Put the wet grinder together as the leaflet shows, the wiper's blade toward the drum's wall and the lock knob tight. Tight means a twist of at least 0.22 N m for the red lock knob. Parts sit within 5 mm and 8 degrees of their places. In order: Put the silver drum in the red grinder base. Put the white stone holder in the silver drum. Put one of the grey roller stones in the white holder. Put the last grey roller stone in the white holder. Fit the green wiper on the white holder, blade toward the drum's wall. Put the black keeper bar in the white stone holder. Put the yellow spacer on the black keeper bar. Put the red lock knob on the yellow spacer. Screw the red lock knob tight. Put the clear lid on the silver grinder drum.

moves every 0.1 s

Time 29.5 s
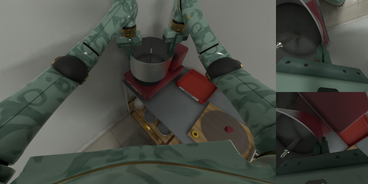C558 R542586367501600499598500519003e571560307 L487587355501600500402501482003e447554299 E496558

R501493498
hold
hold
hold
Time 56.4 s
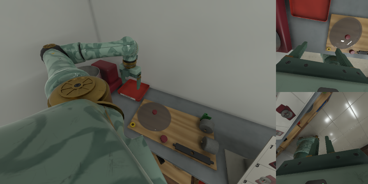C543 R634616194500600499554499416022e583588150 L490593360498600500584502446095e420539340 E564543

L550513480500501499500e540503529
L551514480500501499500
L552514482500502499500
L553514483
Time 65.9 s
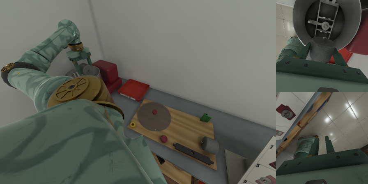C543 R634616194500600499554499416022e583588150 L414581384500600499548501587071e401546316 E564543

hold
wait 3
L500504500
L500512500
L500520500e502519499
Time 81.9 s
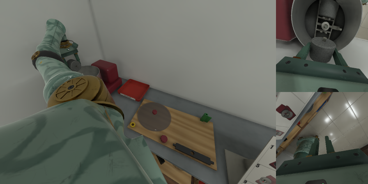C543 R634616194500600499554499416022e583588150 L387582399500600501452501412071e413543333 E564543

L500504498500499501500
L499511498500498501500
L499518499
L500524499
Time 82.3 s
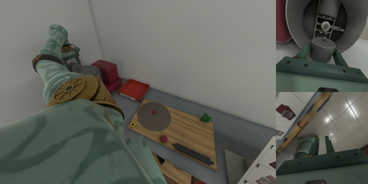C543 R634616194500600499554499416022e583588150 L386589399499600501453500412071e412546332 E564543

L500527499
L500527499
L500527499
L500527499
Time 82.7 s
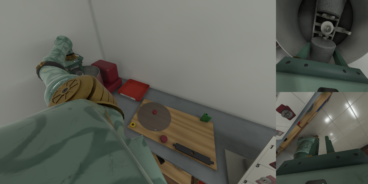C543 R634616194500600499554499416022e583588150 L386603398499600501453500412071e412552331 E564543

L500525500
L500521500
L500514499
L499508499
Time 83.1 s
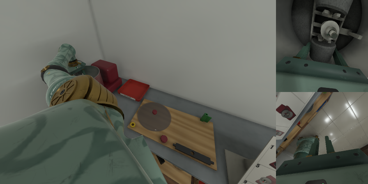C543 R634616194500600499554499416022e583588150 L386612398499600501453500412071e413556331 E564543

L499506499
L500504499
L500501500
hold
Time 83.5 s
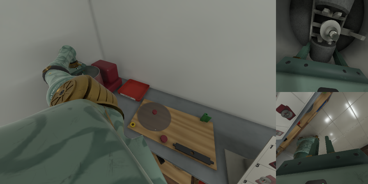C543 R634616194500600499554499416022e583588150 L386614399499600501453500412071e414557332 E564543

hold
L500498500
hold
hold
hold
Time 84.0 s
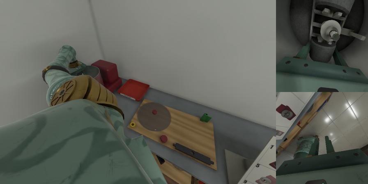C543 R634616194500600499554499416022e583588150 L386614399499600501453500412071e414557331 E564543

L500500500500500500514
L500500500500500500513
hold
L499497499
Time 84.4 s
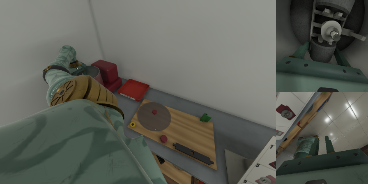C543 R634616194500600499554499416022e583588150 L386614399499600501453500412084e414557332 E564543

L499492499
L499481499
L500470500
L500460500
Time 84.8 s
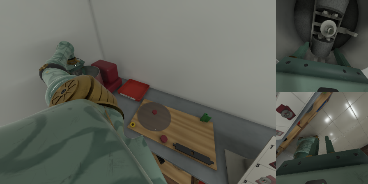C543 R634616194500600499554499416022e583588150 L386606399499600501453500412084e412554331 E564543

L499454500
L499455500
L500460499
L501467499
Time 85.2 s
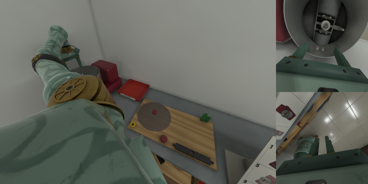C543 R634616194500600499554499416022e583588150 L386587398499600501453500412084e412544332 E564543

L501473500
L501481500
L501488500
L500494500
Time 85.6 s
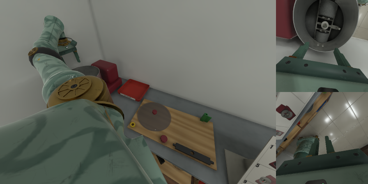C543 R634616194500600499554499416022e583588150 L386578398499600501453500412084e413540333 E564543

hold
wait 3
L499500500
hold
hold
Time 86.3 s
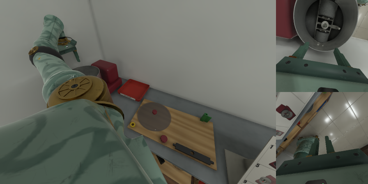C543 R634616194500600499554499416022e583588150 L386578399499600501453500412084e413539333 E564543

hold
B501493497
B504480492
B506470489
L503495496501500500500 B505469489
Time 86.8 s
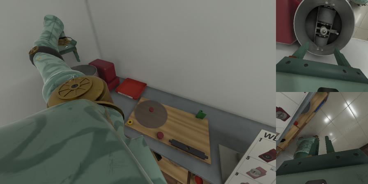C543 R634616194500600499554499416022e583588150 L386578399499600500453500412084e413539333 E564543

B504478491
hold
hold
hold
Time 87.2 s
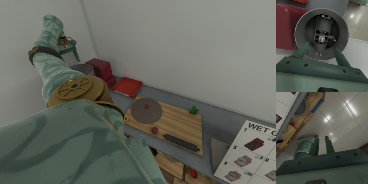C543 R634616194500600499554499416022e583588149 L386578398499600501453501412084e413539333 E564543

hold
hold
hold
hold
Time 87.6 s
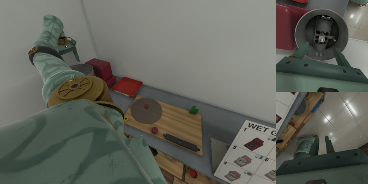C543 R634616194500600499554499416022e583588150 L386578399499600501453501412084e413539333 E564543

L500500500
hold
hold
L505499499500503500500
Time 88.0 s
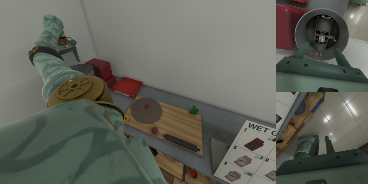C543 R634616194500600499554499416022e583588150 L386578399499600501453501412084e413539333 E564543

L513499497500506500500
L525499494500511500500
L537499491500517500500
L547499488500521499500
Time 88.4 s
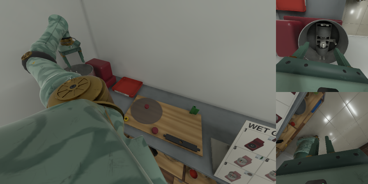C543 R634616194500600499554499416022e583588150 L396577397499600502439500420084e408542327 E564543

L553500486499522499500e490504485
L554501485499523499500e494505491
L555502485499524499500e497504495
L554502486499524499500e500504499
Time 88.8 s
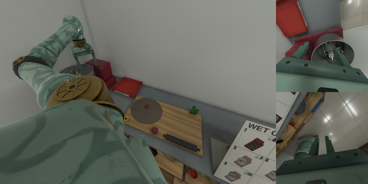C543 R634616194500600499554499416022e583588150 L419578391499600502416500445084e405544323 E564543

L554503487499524499461e503503504
L553506487499524499500e505504507
L553509487499524499500e508505511
L553510487499523499500e510507513
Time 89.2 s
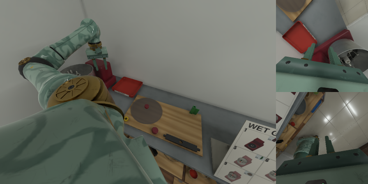C543 R634616194500600499554499416022e583588150 L442581385499600501402500478045e407546325 E564543

L553510487499523499500
L553511487500524499500
L554513487500524499500e517505520
L553514488499523499500e520505522
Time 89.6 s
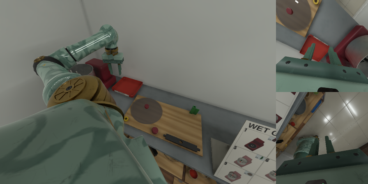C543 R634616194500600499554499416022e583588150 L462585381500600501400500509045e413548333 E564543

Re500501499 L552514487499523499500e522502522
L552514487500524499500e524499521
L553514486500524499500e527497522
L551513486500523499500
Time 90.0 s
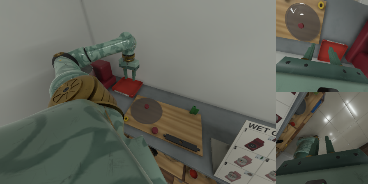C543 R634616194500600499554499416022e583588150 L487592375500600500411500546045e423548343 E564543

L551511487500523499500
L551512486500524500500
L551513486500524500500
L552514486500524499500
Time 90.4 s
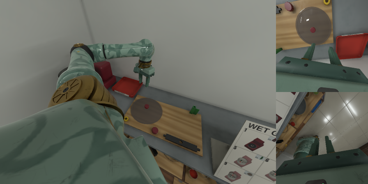C543 R634616194500600499554499416022e583588150 L510598369500600500433500574045e440542352 E564543

L551514486500523499500
L551512487500523499500
L552512487500523499500e551489509
L552513488500523498500e551490505
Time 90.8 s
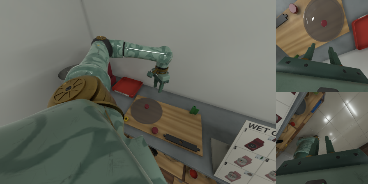C543 R634616194500600499554499416022e583588150 L532604363499600499462500593045e461537358 E564543

L552514489500524498500e553495501
L552514489501524499500e553503498
L553514489501523499500e554506494
L553513488500523499500
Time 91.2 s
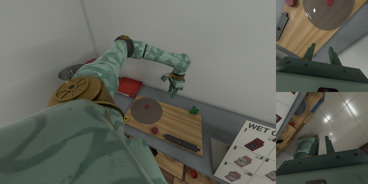C543 R634616194500600499554499416022e583588150 L554610359500600499497501600045e485537358 E564543

L552512487500523499500
L551512486501523499500
L552512487501524499500
L550514488500522499500
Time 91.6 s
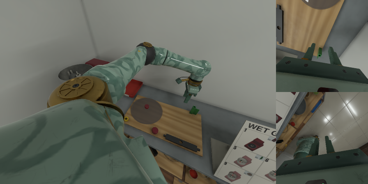C543 R634616194500600499554499416022e583588150 L574615354499600499527501596045e507542350 E564543

L545516490500519499500
L534518492501515498500
L522519494501511498500
L511516498501506499500
